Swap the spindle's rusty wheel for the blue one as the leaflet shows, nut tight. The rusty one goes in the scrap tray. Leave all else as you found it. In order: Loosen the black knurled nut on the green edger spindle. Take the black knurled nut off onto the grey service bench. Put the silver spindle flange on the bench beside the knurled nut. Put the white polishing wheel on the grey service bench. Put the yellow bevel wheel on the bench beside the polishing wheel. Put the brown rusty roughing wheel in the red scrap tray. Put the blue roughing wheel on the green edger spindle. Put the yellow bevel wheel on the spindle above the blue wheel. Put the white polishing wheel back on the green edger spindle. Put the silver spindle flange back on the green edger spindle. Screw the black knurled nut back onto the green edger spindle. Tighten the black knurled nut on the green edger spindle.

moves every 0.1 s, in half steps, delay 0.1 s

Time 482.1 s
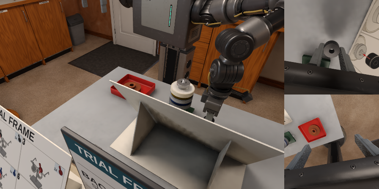C539 R453548443500600500424500566110e455469514 L562623364500600500447500415037e612521378

L500420500500486500500
L501424502500474500500
L501430502499466498500
L499438503501464497500
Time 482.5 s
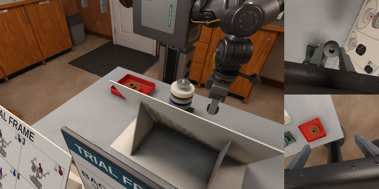C539 R453548443500600500424500566110e455469514 L562608364499600500455499411037e615513383

L495444504502462499500
L492450507500460500500
L488454513500460500500
L485460518500462500500e488464519
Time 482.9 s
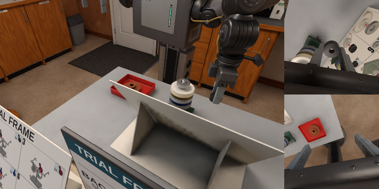C539 R452548443500600500424500566110e455469514 L561596364500600500480500402037e616507387

L480464522500462500500e485464518
L477470525500460500500e486472514
L474480528500460500500
L473488531502460499500
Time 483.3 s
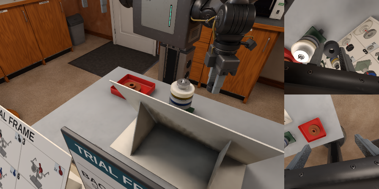C539 R453548443500600500424500566110e455469514 L557589368500600499507499400037e613501390

L472492534501460502500
L470496536501462502500
L469496539500462500500e481496494
L465496540502460499500e474496492
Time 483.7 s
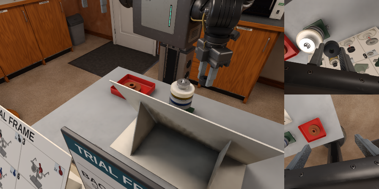C539 R453548443500600500424500566110e455469514 L552587375500600499534499406037e610498391

L462498541502460499500
L462500541501462502500
L464504541501468502500
L469510537501474502500
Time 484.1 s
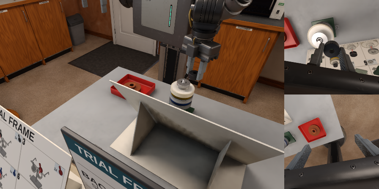C539 R453548443500600500424500566110e455469514 L544587383501600500558499418037e603496390

L478520529500484500500
L485526518500492500500
L493524509
L497518503
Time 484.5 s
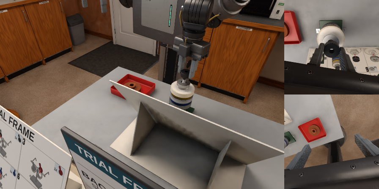C539 R453548443500600500424500566110e455469514 L540590389501600500568499427037e597496389

hold
hold
hold
L500500500500498500500
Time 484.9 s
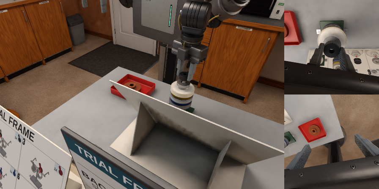C539 R453548443500600500424500566110e455469514 L539593389500600500568500427037e596497388

hold
hold
hold
L499500498
L501500496
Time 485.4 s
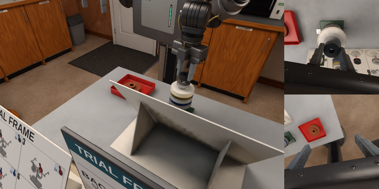C539 R453548443500600500424500566110e455469514 L539593389500600500569500427037e596497387

L501500496
L499502498
hold
L500504500
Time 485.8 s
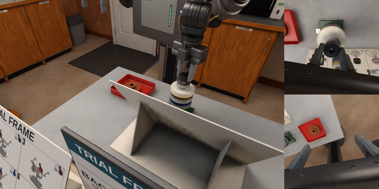C539 R453548443500600500424500566110e455469514 L539593388500600500569500427037e596497387

L500504500
L500506500
L500506500
L499508498
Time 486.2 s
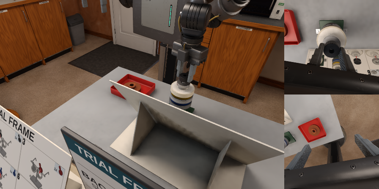C539 R453548443500600500424500566110e455469514 L539594388500600500569500427037e596497387

L499506498
L499506498
L499504498
L497506499
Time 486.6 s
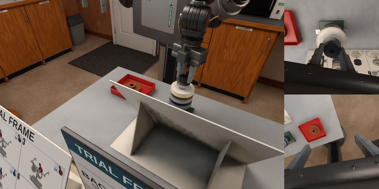C539 R453548443500600500424500566110e455469514 L539595388500600500569500427037e596498386

hold
hold
hold
L497506499500518500500
L498506501500536500500
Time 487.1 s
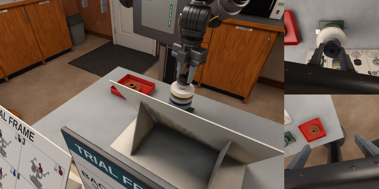C539 R453548443500600500424500566110e455469514 L539595388500600500568500427037e596498386

L498506501500560500500e501506496
L498506501500576500500
L498506501500586500500
L498506501500588500500
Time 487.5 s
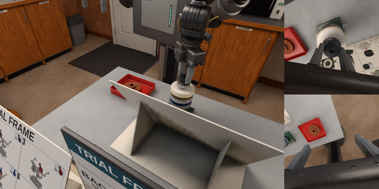C539 R453548443500600500424500566110e455469514 L539595388500600500532500405037e596498386

L498506501500588500500
L498506501500588500500e500506494
L498506501500588500500
L500506500500588500500
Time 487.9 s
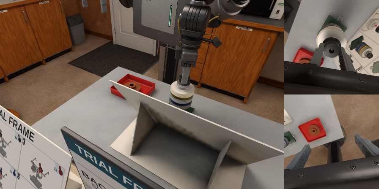C539 R453548443500600500424500566110e455469514 L539595389500600500473500404037e596498386

L500506500500588500500
L500504500500588500500
L500504500500588500500
L499504498500588500500e501506496
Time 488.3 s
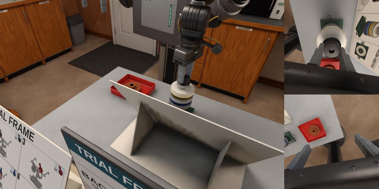C539 R453548443500600500424500566110e455469514 L539595389500600500423500436037e596498386

L499504498500588500500
L499504498500588500500
L499504498500588500500
L499504498500588500500
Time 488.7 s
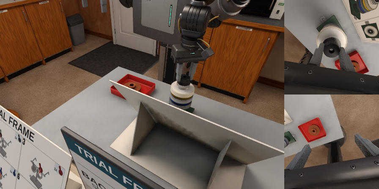C539 R453548443500600500424500566110e455469514 L540595389500600500400500490037e596498386

L499504498500588500500e501506496
L499504498500588500500
L499504498500588500500
L499504498500588500500
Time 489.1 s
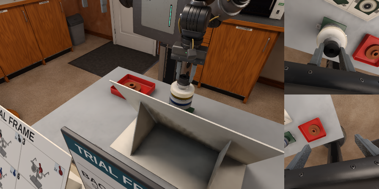C539 R453548443500600500424500566110e455469514 L540595389500600500416500555037e596499386

L499504498500588500500
L499504498500588500500e501506496
L499504498500588500500
L499504498500588500500
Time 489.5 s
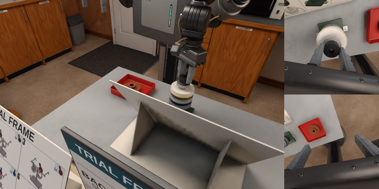C539 R453548443500600500424500566110e455469514 L540595389500600500455500589037e596499386

L499504498500588500500
L499504498500588500500
L499504498500588500500e499506496
L499504498500588500500
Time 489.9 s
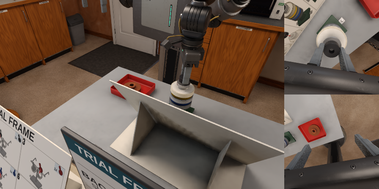C539 R453548443500600500424500566110e455469514 L540595388500600500513500599037e596499386

L500504500500588500500
L500504500500590500500
L500504500500588500500
L500504500500588500500e499504496
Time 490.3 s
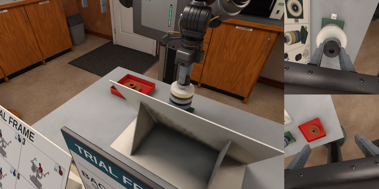C539 R453548443500600500424500566110e455469514 L540595388500600500566500575037e597499386

L500504500500588500500
L499502498500588500500
L499504498500590500500
L499504498500586500500e499506498
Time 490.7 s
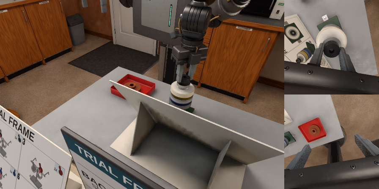C539 R453548443500600500424500566110e455469514 L540595388500600500597500524037e596499385

L499502498500572500500
L499502498500554500500
L499502498500530500500
hold
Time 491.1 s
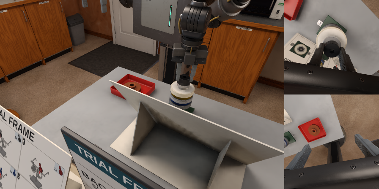C539 R453548443500600500424500566110e455469514 L539595388500600500598500480037e596500385

hold
hold
L502502499500502500514
hold
hold
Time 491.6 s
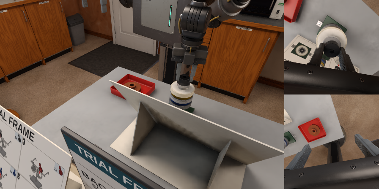C539 R453548443500600500424500566110e455469514 L540595388500600500597500478040e597500385

L500502500
L498500501500488500500
L498500501498468501500
L498500501500440500500
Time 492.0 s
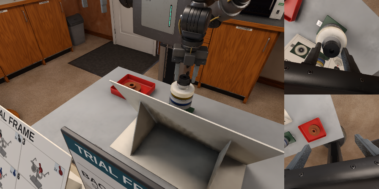C539 R453548443500600500424500566110e455469514 L540596388500600500598500483051e596500385

L500500500500414500500e499502498
L500498500500398500500
L500498500500392500500
L500500500500392500500
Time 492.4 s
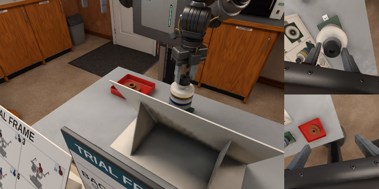C539 R453548443500600500424500566110e455469514 L540595388500600500591500541051e596500385

L498500501500390500500e499502498
L498500501500390500500
L500500500500392500500
L502500499500390500500
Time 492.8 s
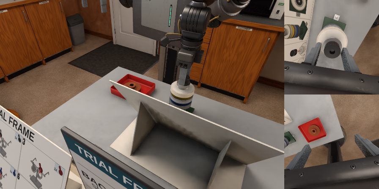C539 R453548443500600500424500566110e455469514 L539596388500600500530500596051e596499385

L501500502500390500500e501502497
L501500502500390500500
L500500500500390500500
L500500500500390500500
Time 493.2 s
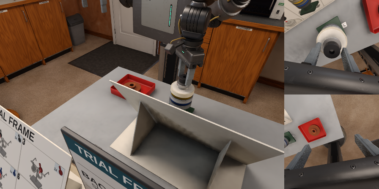C539 R453548443500600500424500566110e455469514 L540596388500600500464500593051e596499385

L500500500500390500500e500502500
L500500500500392500500
L500500500500390500500
L500500500500390500500e498500501
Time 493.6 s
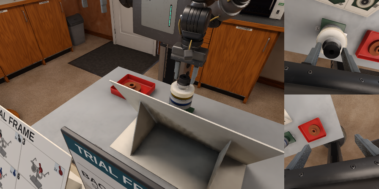C539 R453548443500600500424500566110e455469514 L540596388500600500410500543051e596499385

L500500500500390500500
L501500502500392500500
L500498500500390500500e498500501
L500498500500390500500
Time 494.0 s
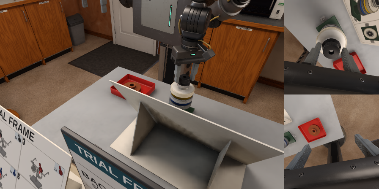C539 R453548443500600500424500566110e455469514 L540596388500600500405499469051e596499386

L500500500500390500500
L500500500500390500500
L500500500502392499500e499502498
L500500500502392499500
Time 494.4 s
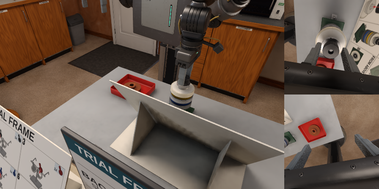C539 R453548443500600500424500566110e455469514 L539596388500600499453499412051e596498386

L500500500500390500500
L500500500500390500500e500502500
L498500501500392500500
L501500502500402500500
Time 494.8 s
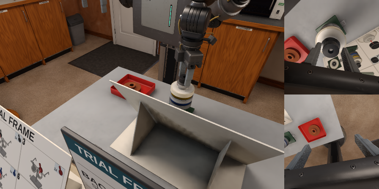C539 R453548443500600500424500566110e455469514 L539596388500600500526500403051e596498386

L500498500500422500500
L500498500500450500500
L500500500500476500500
hold
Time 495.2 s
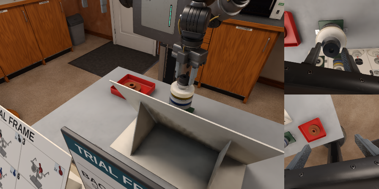C539 R453548443500600500424500566110e455469514 L539595388500600500568500426051e596498386

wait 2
L499502503
L499502504500500500460
L499502504500500500460
L501500502500500500460
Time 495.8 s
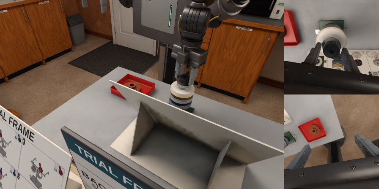C539 R453548443500600500424500566110e455469514 L539596388500600500568500427051e595498386

L500500500500500500462
hold
hold
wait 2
L500500500500520500500e502506495
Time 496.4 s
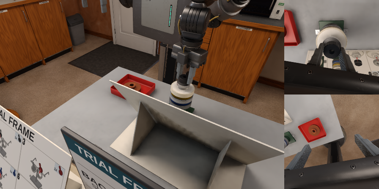C539 R453548443500600500424500566110e455469514 L539596388500600500568500427037e595498386

L500500500500542500500
L501500502500570500500
L501500502500590500500
L501500502500602500500
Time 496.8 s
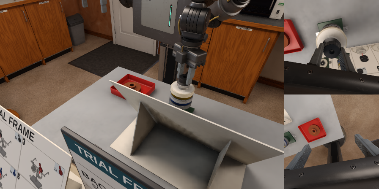C539 R453548443500600500424500566110e455469514 L539596388500600500548500412037e596499386

L501500502500604500500e501504497
L501500502500602500500
L499500503500602500500
L498500501500602500500
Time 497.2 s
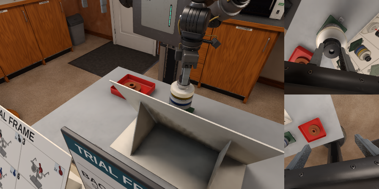C539 R452548443500600500424500566110e455469514 L539596389500600500479500402037e596499385

L498500501500604500500
L498500501500604500500e501506497
L498500501500604500500
L498500501500602500500
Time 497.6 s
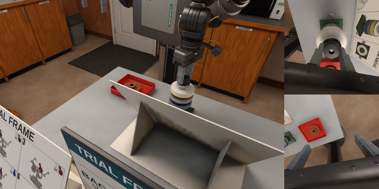C539 R453548443500600500424500566110e455469514 L540596389500600500420500440037e596499385

L498500501500602500500
L498500501500602500500
L498500501500604500500e501504496
L498500501500604500500
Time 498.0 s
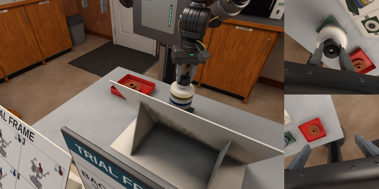C539 R453548443500600500424500566110e455469514 L540596389500600500400500506037e596499386

L498500501500604500500
L498500501500602500500
L498500501500604500500e501504497
L498500501500602500500
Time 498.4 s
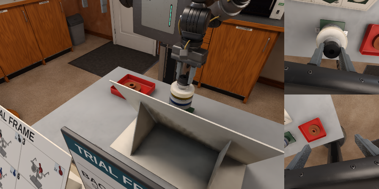C539 R453548443500600500424500566110e455469514 L540596389500600500429500570037e596499385

L498500501500602500500
L498502501500604500500
L498500501500602500500e499504498
L498500501500602500500
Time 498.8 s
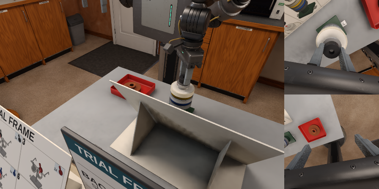C539 R453548443500600500424500566110e455469514 L540596388500600500492500600037e596499385

L499500503500602500500
L498500501500604500500
L498500501500604500500e499504498
L499500503500602500500
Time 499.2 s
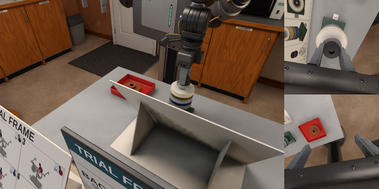C539 R453548443500600500424500566110e455469514 L540596388500600500558500581037e596500385

L499500503500604500500
L499500503500604500500
L499500503500600500500e499504496
L499500503500582500500
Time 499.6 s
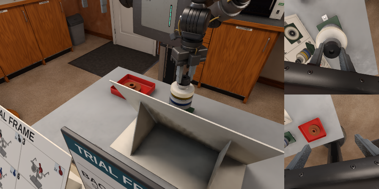C539 R453548443500600500424500566110e455469514 L540596388500600500597500523037e596500385

L499500503500562500500
L499500503500534500500
L499500503500514500500
hold
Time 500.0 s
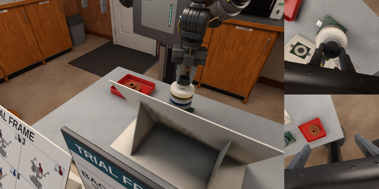C539 R453548443500600500424500566110e455469514 L539596388500600500598500478037e596500385

hold
L499500503500500500514
L499500503500500500513
hold
hold
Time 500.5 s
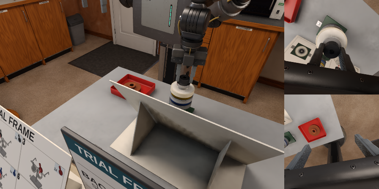C539 R453548443500600500424500566110e455469514 L539596388500600500597500477039e596500385

L498500501500496500500
L500500500500478500500
L500500500500454500500
L500500500500426500500
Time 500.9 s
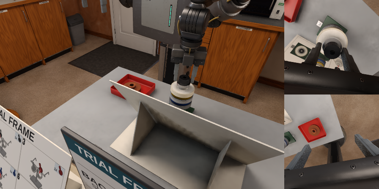C539 R453548443500600500424500566110e455469514 L539596389500600500598500482050e595500385

L500500500500404500500e502502499
L500498500500394500500
L500498500500392500500
L500500500500392500500
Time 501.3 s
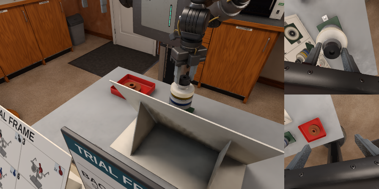C539 R452548443500600500424500566110e455469514 L539596389500600500591500541050e596500385

L500500500500390500500e501504497
L500500500498388501500
L500500500498388501500
L500500500500390500500
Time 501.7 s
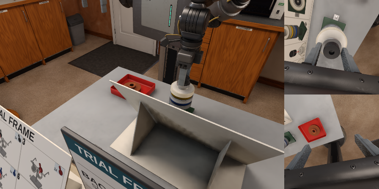C539 R453548443500600500424500566110e455469514 L539596388500600500529500596050e595500385

L501500502500390500500e502502499
L501500502500390500500
L500500500500390500500
L500500500500390500500
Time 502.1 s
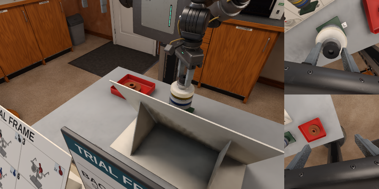C539 R453548443500600500424500566110e455469514 L539596389500600500464500593050e596500385

L500500500500392500500
L501498502500390500500e501502497
L501498502500392500500
L501500502500390500500
